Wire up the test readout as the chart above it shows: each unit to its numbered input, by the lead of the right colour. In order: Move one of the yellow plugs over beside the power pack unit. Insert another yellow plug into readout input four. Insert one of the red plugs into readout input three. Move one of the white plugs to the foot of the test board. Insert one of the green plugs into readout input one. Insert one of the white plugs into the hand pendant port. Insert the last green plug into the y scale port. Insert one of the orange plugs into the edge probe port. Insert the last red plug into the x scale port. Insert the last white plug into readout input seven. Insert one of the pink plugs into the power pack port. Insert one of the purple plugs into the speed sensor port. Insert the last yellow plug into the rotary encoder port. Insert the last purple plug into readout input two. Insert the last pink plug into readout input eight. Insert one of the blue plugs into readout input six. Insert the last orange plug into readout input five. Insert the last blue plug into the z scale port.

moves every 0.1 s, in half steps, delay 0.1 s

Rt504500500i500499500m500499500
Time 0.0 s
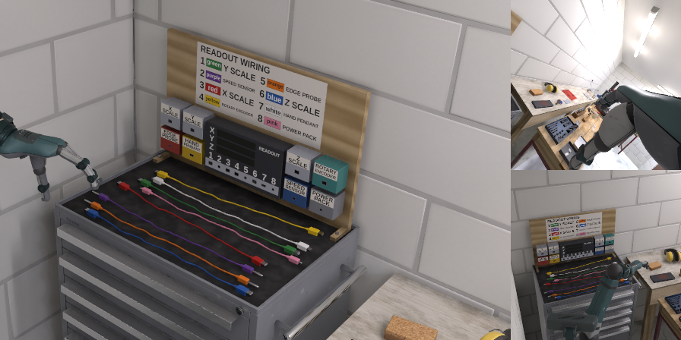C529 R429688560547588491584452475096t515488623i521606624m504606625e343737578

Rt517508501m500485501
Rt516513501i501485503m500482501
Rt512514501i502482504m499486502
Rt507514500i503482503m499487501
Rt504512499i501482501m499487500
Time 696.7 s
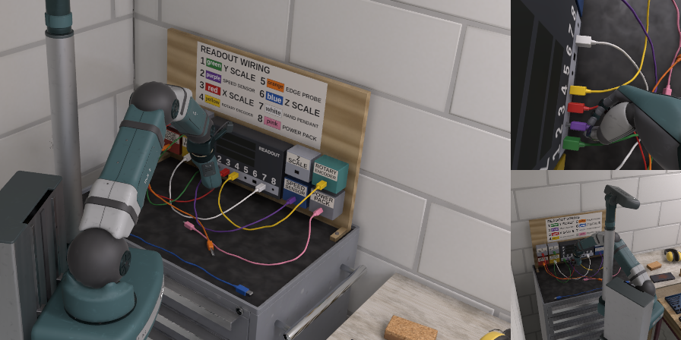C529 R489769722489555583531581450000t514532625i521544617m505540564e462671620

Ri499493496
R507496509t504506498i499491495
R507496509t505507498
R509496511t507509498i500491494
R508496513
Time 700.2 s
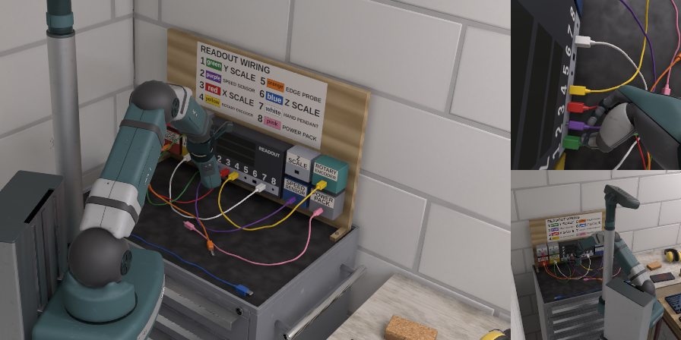C529 R488768722489555583531581450008t515520624i521546619m505540564e461670619

hold
hold
Rt500510501i500495497
Ri499492495
Rt500511500i499490494
Rt501509499i497490493
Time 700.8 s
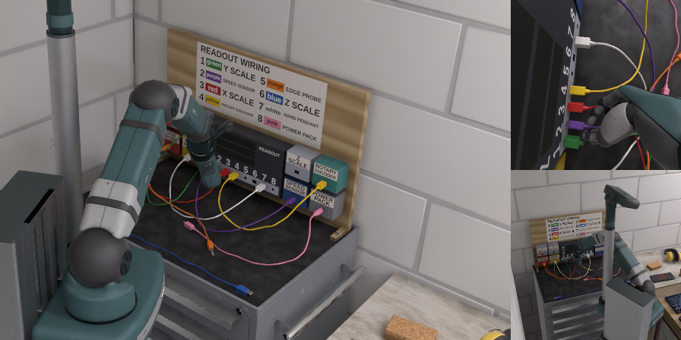C529 R488768722490555583531581450000t515529625i522544618m505540564e461670619

Rt501508499
Rt502512497i499490493
Rt502515496i498490493
Rt503518494
Rt504520493i500490493
Ri499490493
Rt504519494
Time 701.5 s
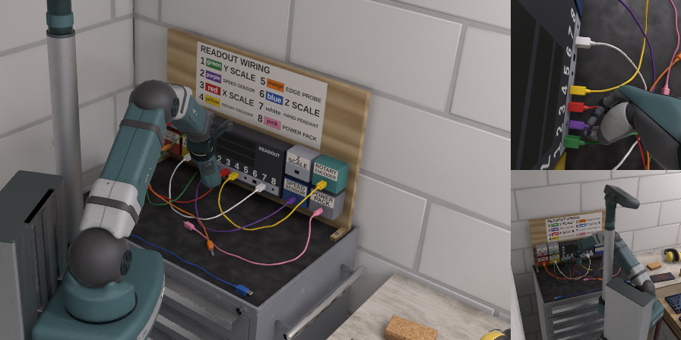C529 R488768722489555583531581450000t514533625i520545618m505540564e461670619

hold
hold
hold
hold
R500498496
hold
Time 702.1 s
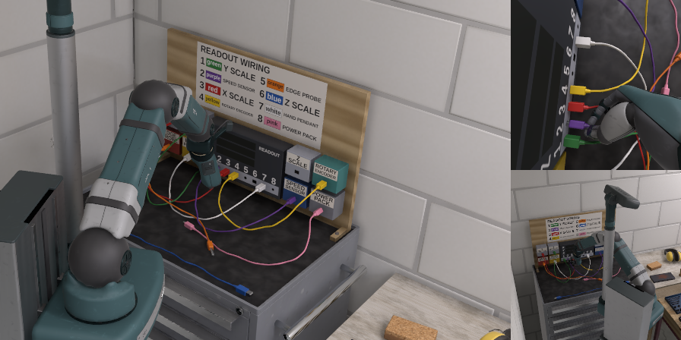C529 R488768722490555583531581450000t515534625i520545618m505540564e461670619

hold
R502498500
R504498502
R504498502
R505498505
R507498507
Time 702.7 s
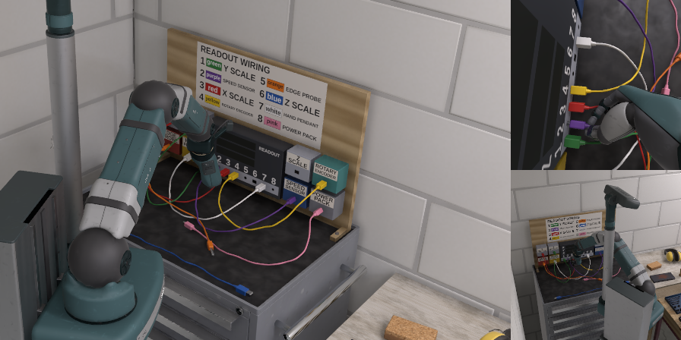C529 R489768722489555583531581450000t513534624i520546618m505540564e462670619

R507498509
R509498509
R509498511
R508498513
R510498513
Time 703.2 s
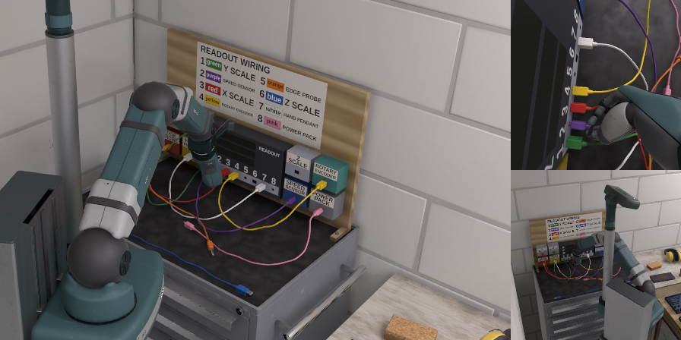C529 R489768723490555583531581450000t512535624i520546618m505540564e462671620

hold
R507498511
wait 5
R507498511
hold
R507498511
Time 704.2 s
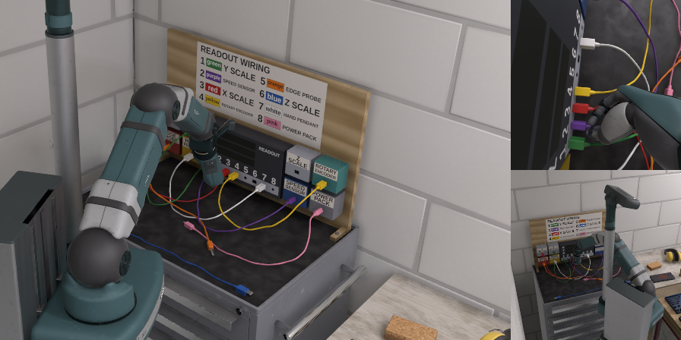C529 R490768723490555583531581450000t512535624i520546618m505540564e462672620

Rt506501500i500493496
Rt509501500
R506498513t512501500i500492497
Rt514504499i500493497
Rt515507499
Rt516510498i501492496
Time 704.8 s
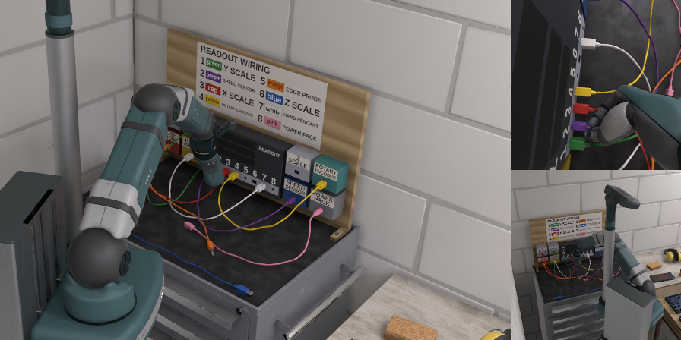C529 R490768724490555583531581450000t514531625i519545618m505540564e462672621

hold
hold
Rt500505498i500496497
Rt499508497i499493495
R507496509t499511496i499491494
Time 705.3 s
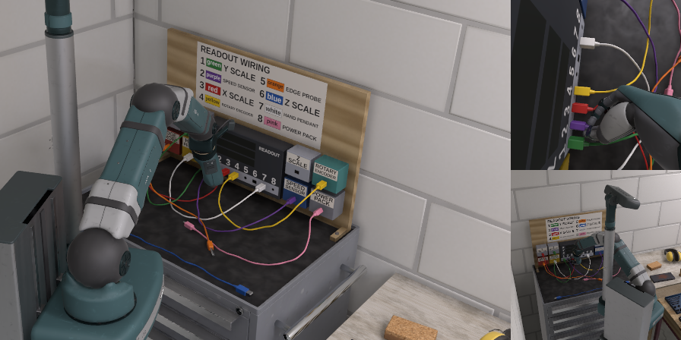C529 R490768724490555583531581450000t514532625i521544617m505540564e462672621

R503496506t501513496
R500496502t503515496
R496496498t506516496
R495498495
R495498491
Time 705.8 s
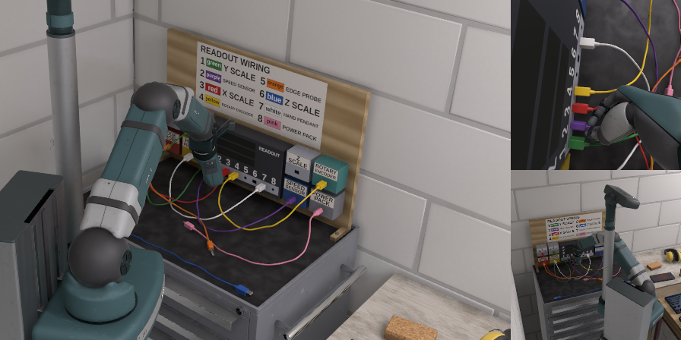C529 R490768723490555583531581450000t513533625i520545617m505540564e462671620

R493498489
R492498487
R492498487
hold
hold
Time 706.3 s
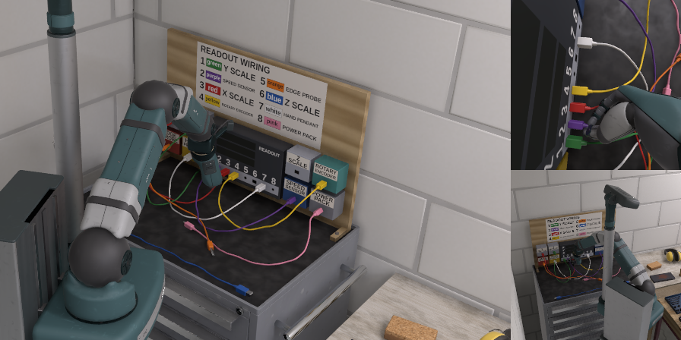C529 R489768723490555583531581450000t516533625i520544617m505540564e461670619

hold
Rt499490500i500503503
Rt501486501i500504503
Rt502484501i500505503
Rt501484500i500503503
Rt498487499i500501502
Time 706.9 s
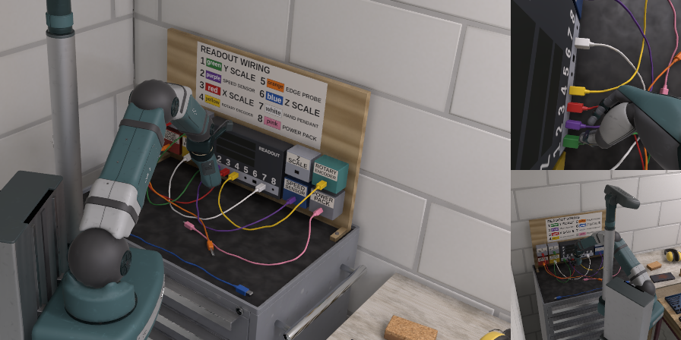C529 R488768721490555583531581450012t518517626i520549621m505540564e461670619

Rt497494499
Rt498499499i501500501
Rt499502499
Rt500502499
hold
Rt500501500
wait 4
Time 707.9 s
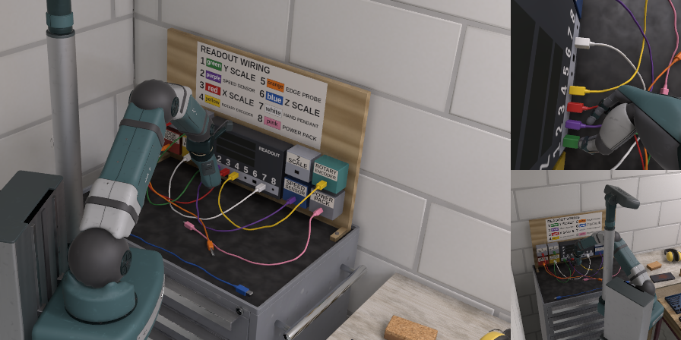C529 R488768721489555583531581450016t515513624i521549623m505540564e461670619

R500500502
hold
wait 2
R497486492
R494470483500496498500
R492454471499490496500
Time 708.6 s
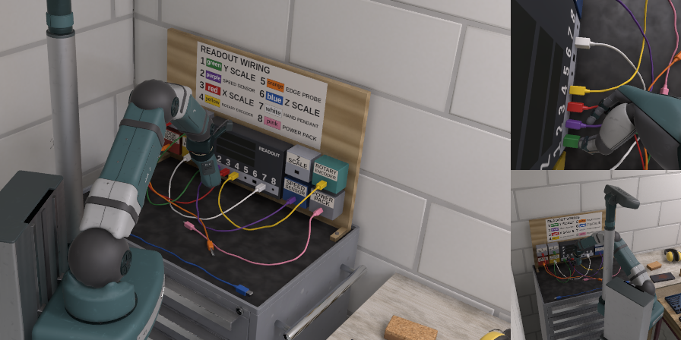C529 R488766721489555583531581450017t515513624i521551623m505540564e461667617

R489446460499482492500
R489448458501474488500
R491454463502470486500
R492464465500470484500
R492474465500468484500
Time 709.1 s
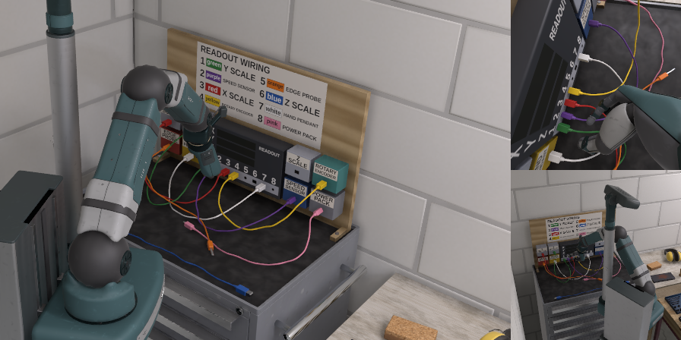C529 R485753711478556580549577459016t515513624i521550623m505540564e458655606

R492484465500468484500
R493492463502470484500
R495498463502470482500
R495502461500470482500
R495506459500470482500
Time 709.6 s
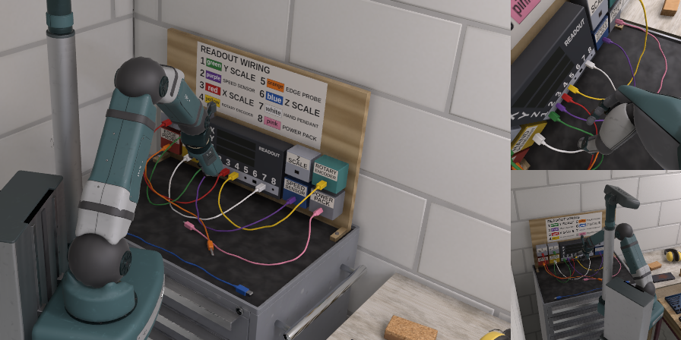C529 R483750700465560572570568478016t515513624i521549623m505540564e457649597

R495510459500470480500
R495512461500470480500
R496514463500472480500
R496516465500472480500
R496514467498472480500
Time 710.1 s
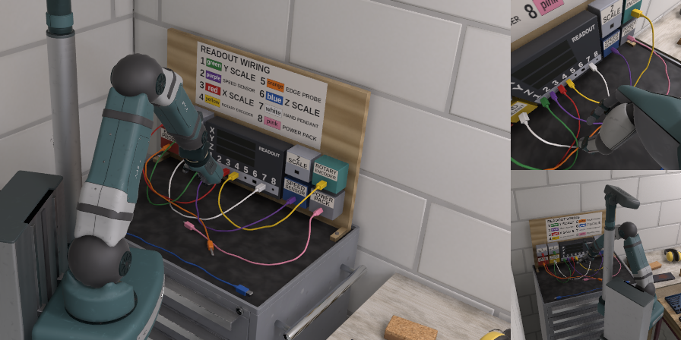C529 R481754689457567560586552503016t515513624i521549623m505540564e457646592

R498516469498472480500
R497520471501472478500
R497522473501472478500
R497524475501472478500
R497532477503474478500
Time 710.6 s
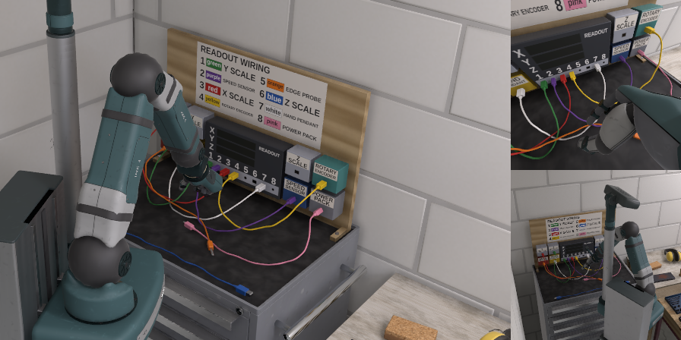C529 R481759681457575550590535524016t515513624i521550623m505540564e457645591

R497540479503474478500
R498546484501474478500
R497550490499474478500
R499544496498478482500
R500534500498486488500
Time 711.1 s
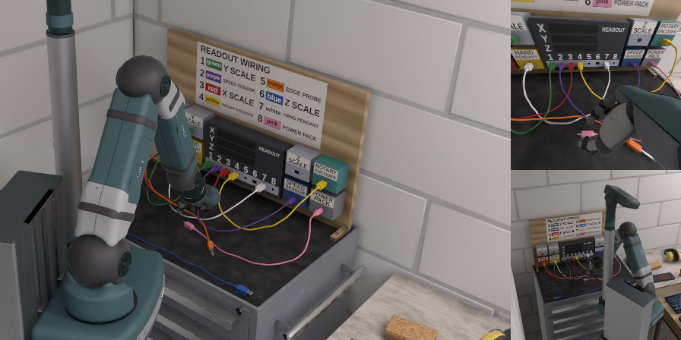C529 R480771677463584540587516546016t515513624i521549623m505540564e460649597

R500518500497492494500
hold
R500500498500500500500
hold
R500500500t500499500i500502501
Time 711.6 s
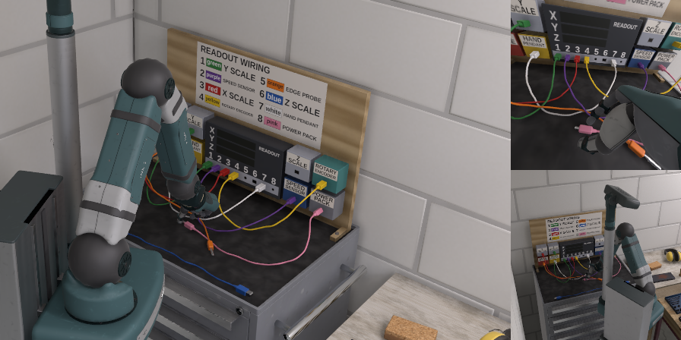C529 R480775676464586537585513551016t515513624i521549623m505540564e461651599

Rt500497500
Ri500502501
Rt500498500
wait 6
R502504500
R504508502
R505508505
